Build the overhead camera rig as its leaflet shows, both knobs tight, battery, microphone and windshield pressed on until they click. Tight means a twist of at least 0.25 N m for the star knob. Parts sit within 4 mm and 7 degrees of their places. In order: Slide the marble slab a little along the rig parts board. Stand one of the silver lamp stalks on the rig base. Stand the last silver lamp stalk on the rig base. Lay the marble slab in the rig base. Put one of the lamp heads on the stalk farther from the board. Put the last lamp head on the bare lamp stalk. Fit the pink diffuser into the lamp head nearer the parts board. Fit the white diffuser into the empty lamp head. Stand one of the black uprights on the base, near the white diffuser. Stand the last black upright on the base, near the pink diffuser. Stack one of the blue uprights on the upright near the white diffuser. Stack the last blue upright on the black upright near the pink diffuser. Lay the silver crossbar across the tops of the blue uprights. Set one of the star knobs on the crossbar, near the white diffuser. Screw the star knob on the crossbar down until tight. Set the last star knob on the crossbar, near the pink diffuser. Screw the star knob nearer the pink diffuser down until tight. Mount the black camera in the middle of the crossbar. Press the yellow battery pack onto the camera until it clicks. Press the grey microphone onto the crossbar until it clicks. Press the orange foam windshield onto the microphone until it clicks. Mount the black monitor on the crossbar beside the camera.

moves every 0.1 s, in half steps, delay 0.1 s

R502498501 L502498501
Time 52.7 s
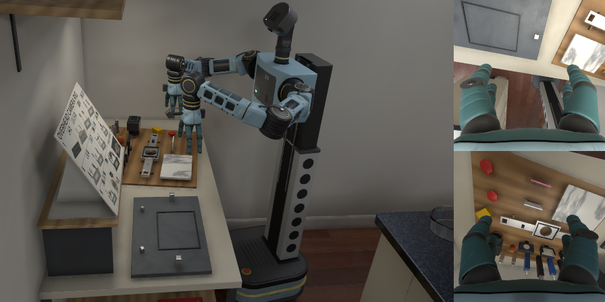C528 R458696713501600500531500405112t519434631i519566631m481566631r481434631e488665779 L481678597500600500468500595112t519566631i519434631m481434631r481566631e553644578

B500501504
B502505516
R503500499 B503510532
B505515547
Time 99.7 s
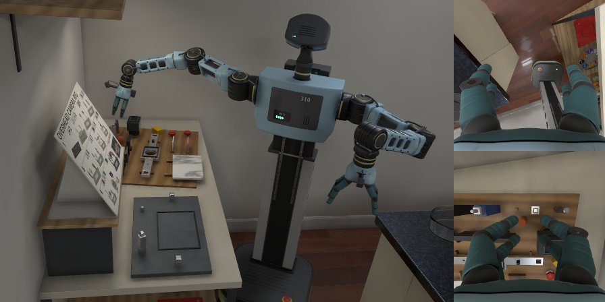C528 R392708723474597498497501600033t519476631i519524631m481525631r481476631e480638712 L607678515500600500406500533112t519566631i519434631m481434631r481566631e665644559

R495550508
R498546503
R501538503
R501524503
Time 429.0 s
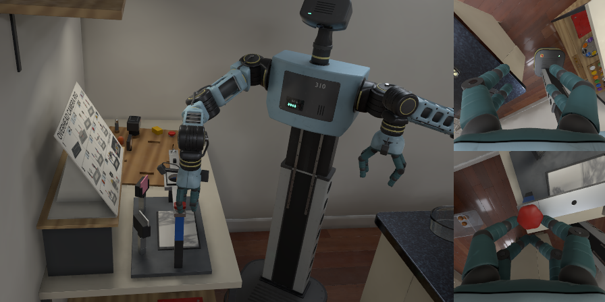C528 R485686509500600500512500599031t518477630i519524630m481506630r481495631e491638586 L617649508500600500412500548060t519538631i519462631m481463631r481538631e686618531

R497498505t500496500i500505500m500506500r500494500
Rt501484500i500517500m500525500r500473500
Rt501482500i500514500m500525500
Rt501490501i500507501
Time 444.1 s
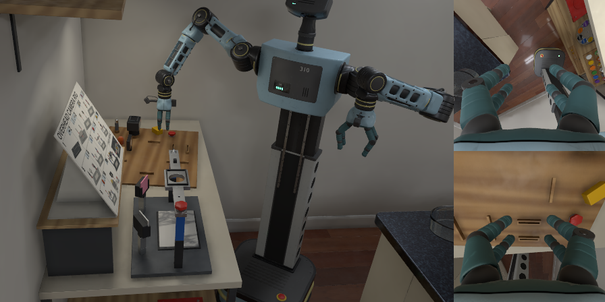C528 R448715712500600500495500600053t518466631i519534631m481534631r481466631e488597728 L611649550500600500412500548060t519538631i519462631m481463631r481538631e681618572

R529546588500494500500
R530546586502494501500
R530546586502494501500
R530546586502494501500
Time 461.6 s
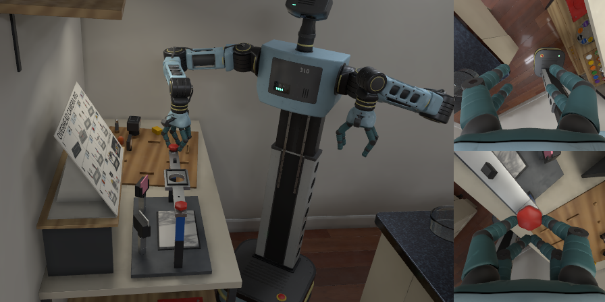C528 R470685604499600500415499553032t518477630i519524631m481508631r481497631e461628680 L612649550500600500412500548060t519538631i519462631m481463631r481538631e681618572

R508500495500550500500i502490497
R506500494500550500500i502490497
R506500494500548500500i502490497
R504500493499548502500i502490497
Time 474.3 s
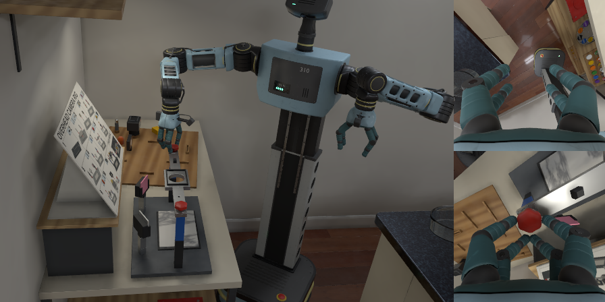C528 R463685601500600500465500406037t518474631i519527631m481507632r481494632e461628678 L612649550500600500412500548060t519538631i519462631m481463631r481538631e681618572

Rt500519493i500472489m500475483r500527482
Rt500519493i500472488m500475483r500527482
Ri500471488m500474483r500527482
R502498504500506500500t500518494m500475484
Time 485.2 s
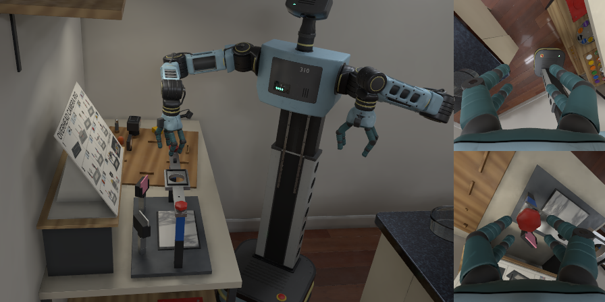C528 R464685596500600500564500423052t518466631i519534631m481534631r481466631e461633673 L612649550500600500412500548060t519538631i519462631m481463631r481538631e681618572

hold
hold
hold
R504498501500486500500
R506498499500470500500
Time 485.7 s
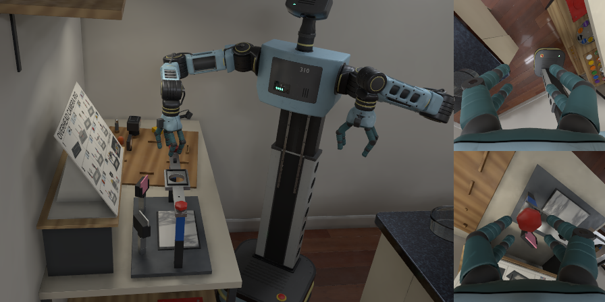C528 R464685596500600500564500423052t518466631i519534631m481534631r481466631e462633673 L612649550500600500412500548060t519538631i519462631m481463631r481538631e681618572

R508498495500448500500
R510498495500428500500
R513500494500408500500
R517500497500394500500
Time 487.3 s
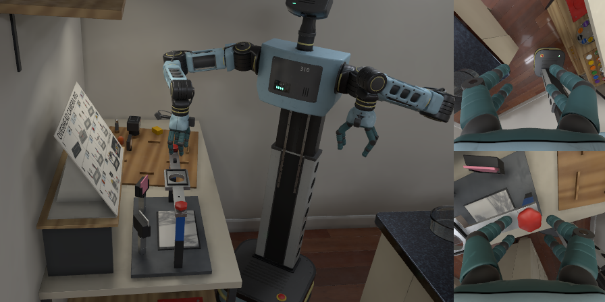C528 R472685599500600500510500600052t518466631i519534631m481534631r481466631e461631674 L612649550500600500412500548060t519538631i519462631m481463631r481538631e681617573

R496500521500384500500
R492500519500384500500
R491500518500382500500
R489498517500382500500
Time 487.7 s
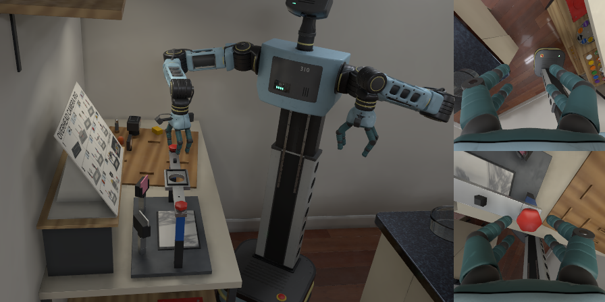C528 R471685602500600500444500583052t518466631i519534631m481534631r481466631e461630677 L612649550500600500412500548060t519538631i519462631m481463631r481538631e681617573

R487498513500382500500
R485498509500384500500
R484500506500384500500
R482500505500384500500
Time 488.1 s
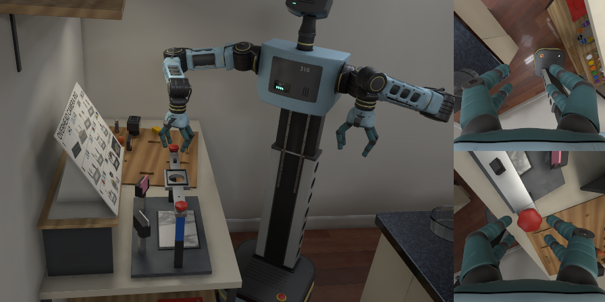C528 R468685603500600500404500529052t518466631i519534631m481534631r481466631e461629679 L612649550500600500412500548060t519538631i519462631m481463631r481538631e681617573

R482500502500382500500
R481498500500382500500
R483498496500382500500e497492493
R486500493500384500500
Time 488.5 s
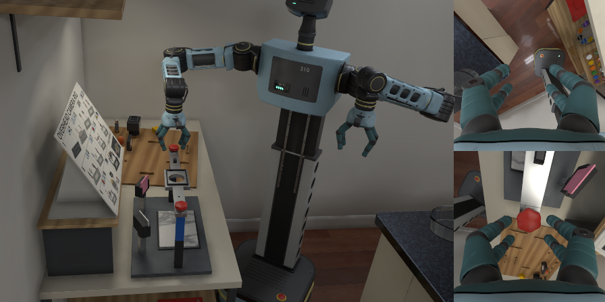C528 R465685603500600500408500461052t518466631i519534631m481534631r481466631e461629680 L612649550500600500412500548060t519538631i519462631m481463631r481538631e681617573

R489500491500392500500
R490498489500404500500
R494498491500424500500
R496498495500444500500
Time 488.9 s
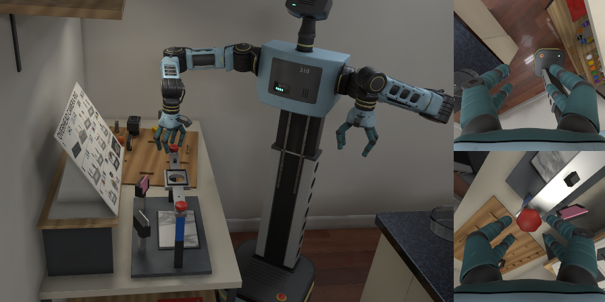C528 R463686601500600500447500415052t518466631i519534631m481534631r481466631e460628678 L611649550500600500412500548060t519538631i519462631m481463631r481538631e681618572

R499498497500466500500
hold
hold
hold
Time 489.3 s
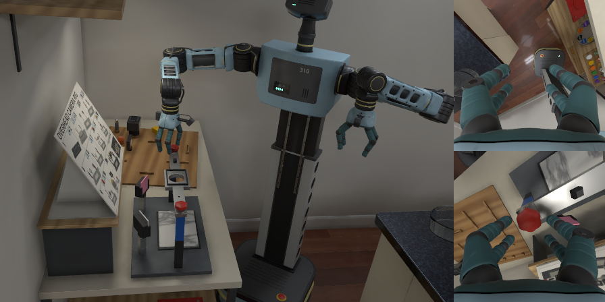C528 R463685600500600500465500406052t518466631i519534631m481534631r481466631e460628677 L612649550500600500412500548060t519538631i519462631m481463631r481538631e681618572

hold
R501500503t500503500i500496500m500496500r500504500
R502502504t500508499i500488498m500488498r500512498
Rt500505500i500495500m500495500r500505500
Rt500505500i500495500m500495500r500505500
Rt500504501i500496501m500496501r500504501
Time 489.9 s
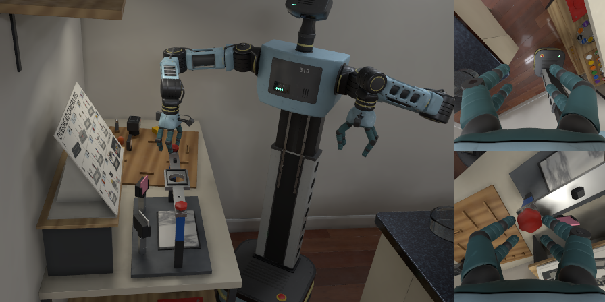C528 R463686601500600500465500406039t518472631i519527630m481527631r481473630e461628677 L612649550500600500412500548060t519538631i519462631m481463631r481538631e681618572

Rt500505500
Rt500505500i500499500m500495500r500504500
Rt500501500i500501500m500494500r500505500
Rm500494500r500505500
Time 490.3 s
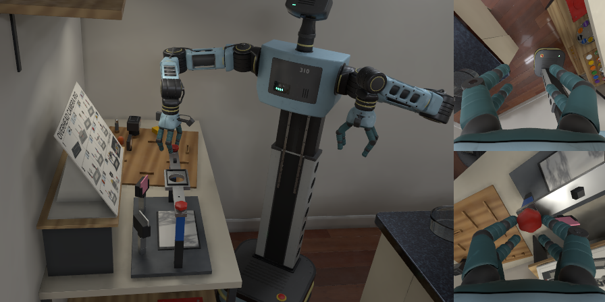C528 R463686601500600500465500406034t518475631i519526631m481523631r481477631e460628677 L612649550500600500412500548060t519538631i519462631m481463631r481538631e681618572

Rm500495500r500505500
Rm500495500r500505500
Rm500494500r500505500
Rr500505500
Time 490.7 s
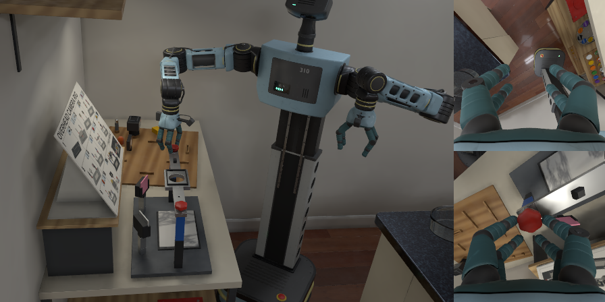C528 R463686601500600500465500406036t518475631i519527631m481516631r481482631e460628677 L612649550500600500412500548060t519538631i519462631m481463631r481538631e681618572

Rm500495500r500505500
Rm500494500r500505500
Rr500505500
Rm500494500r500505500
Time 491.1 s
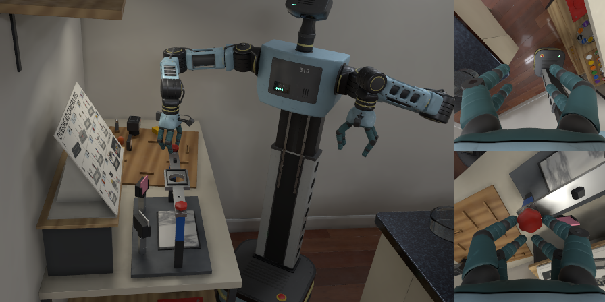C528 R463686601500600500465500406036t518475631i519527631m481510631r481488631e460628677 L612649550500600500412500548060t519538631i519462631m481463631r481538631e681618572

Rm500495500r500505500
Rr500505500
Rt500502499i500497499m500498499r500502499
Rt500509497i500486496m500488493r500511494
Rt500516494i500475491m500478486r500521487
Rt500520493i500470488m500473482r500526483
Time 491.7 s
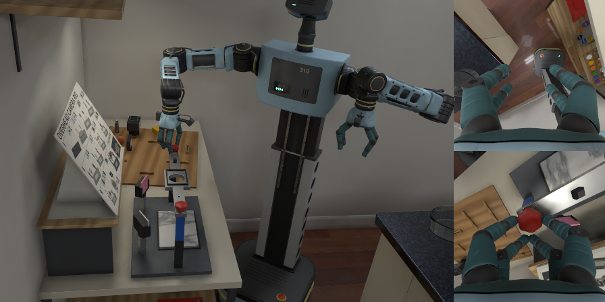C528 R463686601500600500465500406033t518476631i519526631m481505631r481493631e460628677 L612649550500600500412500548060t519538631i519462631m481463631r481538631e681618572

Rm500474483r500525484
hold
hold
R502498504498512499500
R503498507500526500500
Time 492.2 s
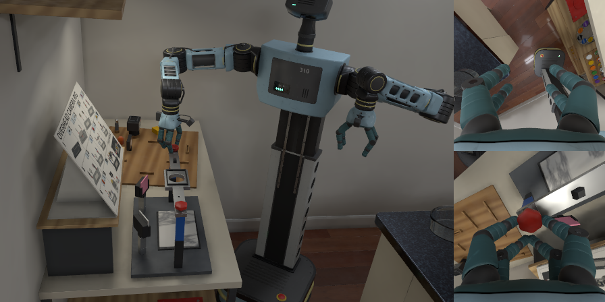C528 R463686601500600500465500406030t518478630i519524631m481504630r481494630e460628677 L611649550500600500412500548060t519538631i519462631m481463631r481538631e681618572

R505498508500538500500
R505498508500546500500
R505498508500550500500
R505496508500550500500
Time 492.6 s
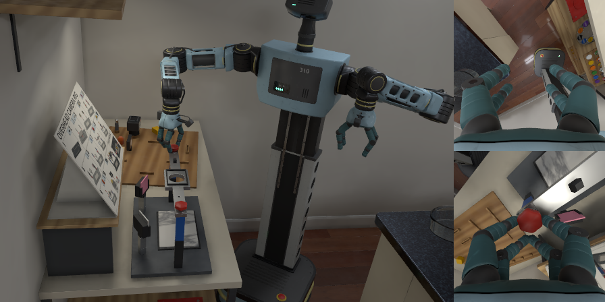C528 R463686601500600500449500414030t518478630i519524631m481504630r481494630e461628678 L611649550500600500412500548060t519538631i519462631m481463631r481538631e681618572

R506498509500550500500
R507498507500550500500
R507498507500550500500
R506498506500550500500
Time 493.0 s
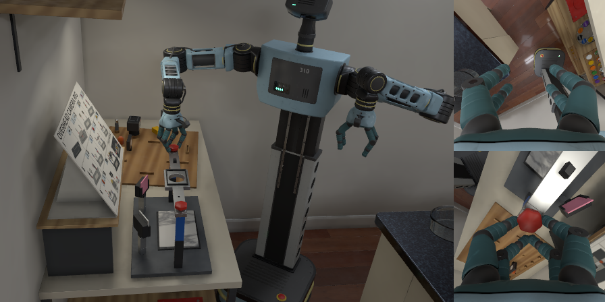C528 R464686603500600500426500433030t518478630i519524631m481504630r481494630e461628679 L612649550500600500412500548060t519538631i519462631m481463631r481538631e681618572

R507498507500550500500
R508498505500550500500
R508498505500550500500
R508496505500550500500
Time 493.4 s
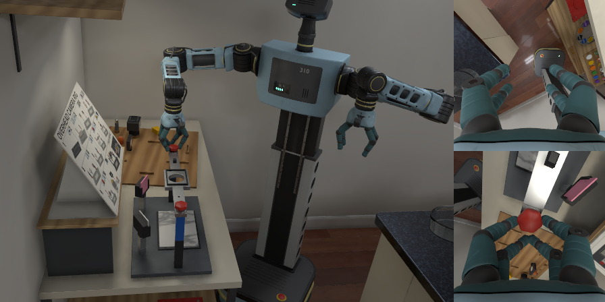C528 R465686603500600500410500457030t518478630i519524631m481504630r481494630e461628680 L612649550500600500412500548060t519538631i519462631m481463631r481538631e681618572

R508496505500550500500
R509496504500550500500
R508498503498550499500
R509498501498550499500
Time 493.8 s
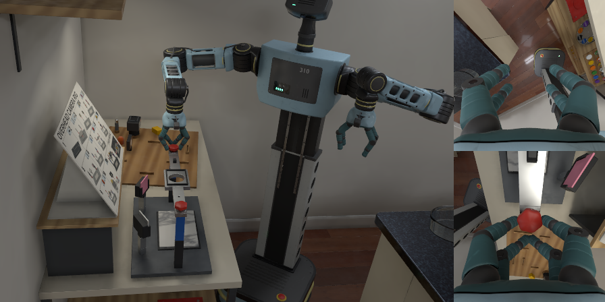C528 R466686604500600500402500482030t518478630i519524631m481504630r481494630e461629680 L611649550500600500412500548060t519538631i519462631m481463631r481538631e681618572

R509496501499550502500
R509496501500550500500
R509498501500550500500
R509498501500550500500e499494497
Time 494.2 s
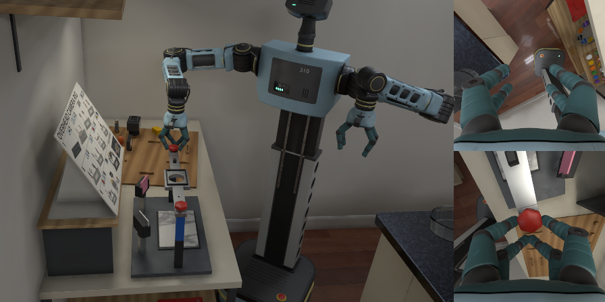C528 R468686604500600500401500515030t518478630i519524631m481504630r481494630e461629680 L612649550500600500412500548060t519538631i519462631m481463631r481538631e681618572

R509498501499550502500
R509498501499550502500
R507496500500550500500
R508496498500550500500
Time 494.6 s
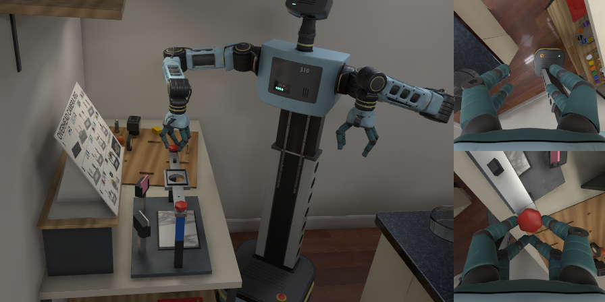C528 R469686603499600500410500543030t518478630i519524631m481504630r481494630e461628680 L612649550500600500412500548060t519538631i519462631m481463631r481538631e681618572

R508496498500550500500
R507496497500550500500
R507496497500550500500
R507498497500550500500
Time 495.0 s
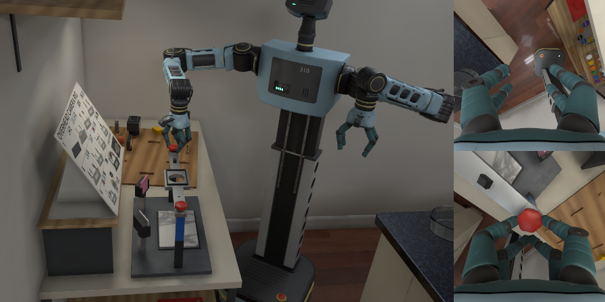C528 R470686603500600500426499567030t518478630i519524631m481504630r481494630e461629679 L611649550500600500412500548060t519538631i519462631m481463631r481538631e681618572

R507498497499550502500
R505498496499550502500
R505498496499550502500
R505498496500550500500
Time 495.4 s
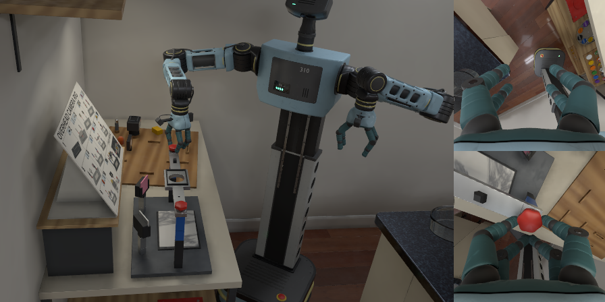C528 R471686602500600500449499586030t518478630i519524631m481504630r481494630e461629677 L612649550500600500412500548060t519538631i519462631m481463631r481538631e681618573

R505498496500550500500
R503496495500550500500
R502496497500550500500
R502496497499550502500
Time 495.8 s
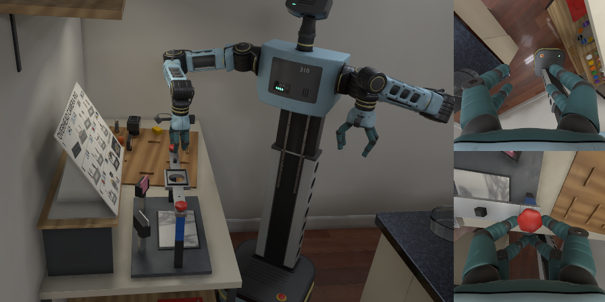C528 R472686600500600501476499597030t518478630i519524631m481504630r481494630e461630676 L612649550500600500412500548060t519538631i519462631m481463631r481538631e681618573

R501498496499550502500
R501498496499550502500
R501496496500550500500
R501496496500550500500
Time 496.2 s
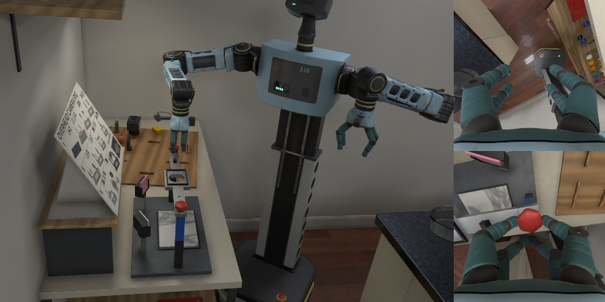C528 R472686599500600500505500600030t518478630i519524631m481504630r481494630e461631675 L611649550500600500412500548060t519538631i519462631m481463631r481538631e681618573

R499496494500550500500
R499496494500550500500
R498496496500550500500
R498496496500550500500
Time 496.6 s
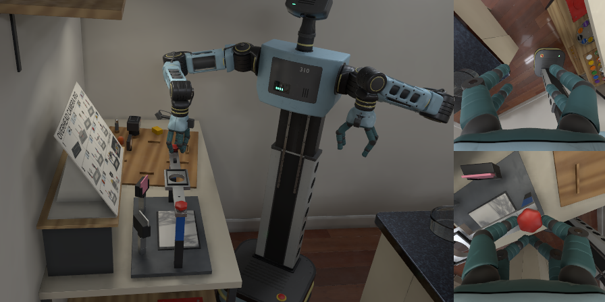C528 R472686598500600501534499594030t518478630i519524631m481504630r481494630e461631674 L611649550500600500412500548060t519538631i519462631m481463631r481538631e681618573

R498498496499550502500
R498498496499550502500e499496490
R498496496499550502500
R495496497500550500500
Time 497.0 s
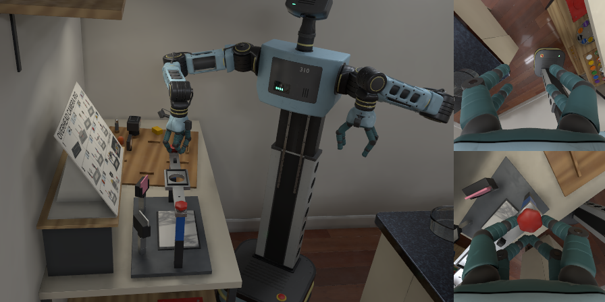C528 R471686597500600500560500580030t518478630i519524631m481504630r481494630e461632673 L611649550500600500412500548060t519538631i519462631m481463631r481538631e681618573

R495496497500550500500
R494498498500550500500
R496498499500550500500
R496498499500550500500
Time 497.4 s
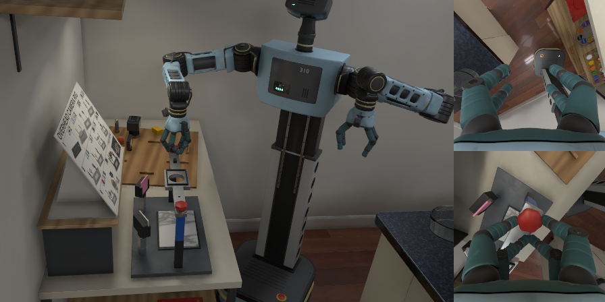C528 R470686595500600500580500559030t518478630i519524631m481504630r481494630e461632672 L611649550500600500412500548060t519538631i519462631m481463631r481538631e681618572

R496498499502550501500
R493498500502550501500
R493498500500550500500
R494496501500550500500
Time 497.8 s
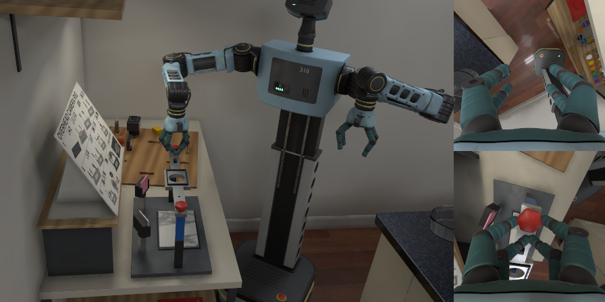C528 R469686595500600501594499533030t518478630i519524631m481504630r481494630e461632671 L611649550500600500412500548060t519538631i519462631m481463631r481538631e681618572

R494496501500550500500
R493496503500550500500
R493498503500550500500
R493498503500550500500
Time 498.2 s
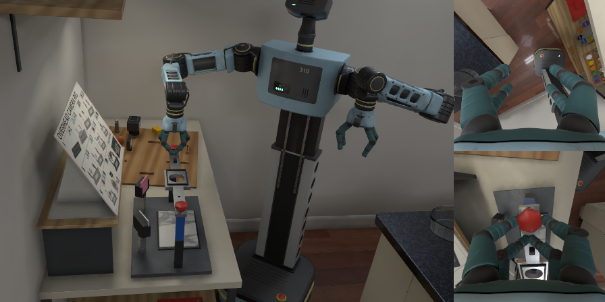C528 R467686595501600501600499505030t518478630i519524631m481504630r481494630e462632671 L611649550500600500412500548060t519538631i519462631m481463631r481538631e681618572

R495498504500550500500
R495496504500550500500
R495496504500550500500
R494496506500550500500
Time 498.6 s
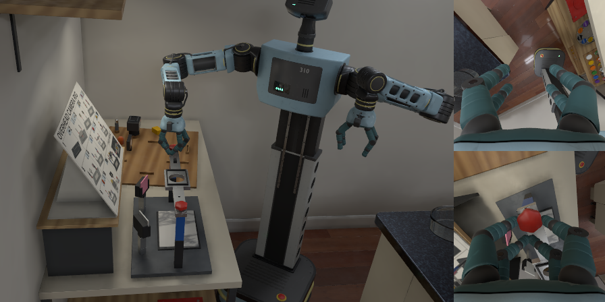C528 R466686595501600500597499475030t518478630i519524631m481504630r481494630e462633672 L611649550500600500412500548060t519538631i519462631m481463631r481538631e681618572

R494496506500550500500t501518494i499471488
R494496506502550501500
R494496506502550501500
R496496507500550500500
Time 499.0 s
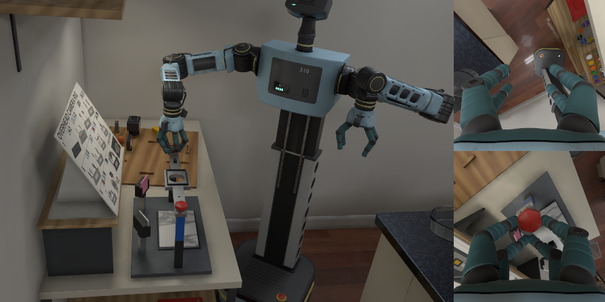C528 R465686595501600500586499448030t518478630i519524631m481504630r481494630e462633672 L611649550500600500412500548060t519538631i519462631m481463631r481538631e681618572

R497496508500546500500
R498496506500540500500
R499496504500526500500
hold
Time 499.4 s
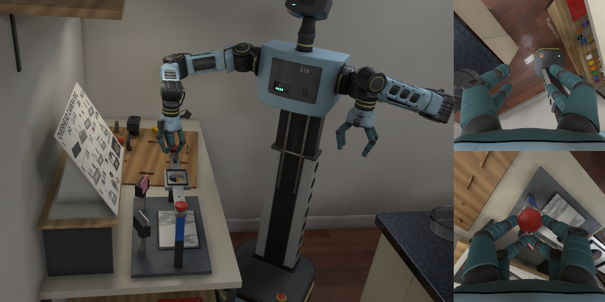C528 R464686596501600500568500427030t519477630i519524631m481504630r481494630e462633673 L611649550500600500412500548060t519538631i519462631m481463631r481538631e681618572

R501496503500504500500
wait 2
R503496502
Rt500514496i499478492m500480488r500519489
Rt500505499i500492498m500493497r500507497
Rt500499500i500501500m500501500r500499500
